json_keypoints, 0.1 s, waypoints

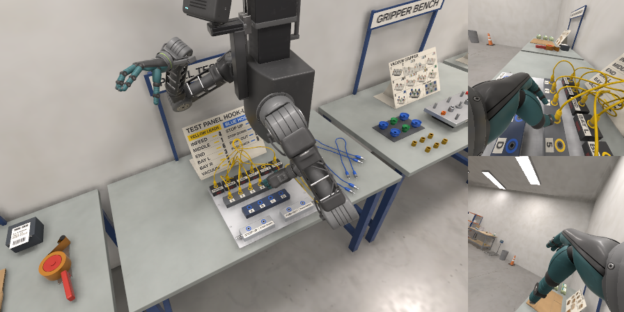R 439 59 697, 47 60 -65, 63 28 72, 96, tips 15 -12 123, 21 106 124, 4 106 125, -13 107 122. L 24 17 102, 30 -60 -74, -91 -42 -3, 15, tips 15 -26 124, 15 -68 125, 7 -43 72, -10 -40 66. Base. Camera 331 868 1109, -14 -72 -68, -96 27 -9
{"right": {"points": [382.3, -13.1, 774.2, 402.7, 42.3, 654.7, 475.6, 75.1, 738.7], "thumb": [15.0, -12.0, 123.1], "index": [21.1, 105.7, 124.2], "middle": [4.0, 106.2, 125.3], "ring": [-12.5, 106.7, 121.6]}, "left": {"points": [-12.3, 88.8, 191.1, 8.3, 9.5, 101.8, 39.6, 24.1, 102.7], "thumb": [15.3, -25.8, 124.0], "index": [14.7, -67.9, 125.4], "middle": [6.7, -42.8, 72.2], "ring": [-10.1, -40.3, 65.9]}, "base": [0.0, 0.0, 0.000]}

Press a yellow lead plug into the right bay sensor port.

{"right": {"points": [382.4, -12.8, 774.2, 402.0, 42.2, 654.4, 475.5, 75.3, 737.8]}, "left": {"points": [-10.1, 86.0, 209.0, 6.5, 13.3, 113.4, 38.0, 27.9, 114.1], "thumb": [15.8, -26.0, 124.0], "index": [14.7, -68.2, 124.7], "middle": [6.2, -42.9, 73.1], "ring": [-10.1, -40.6, 65.8]}, "base": [-0.3, -0.1, 0.000]}
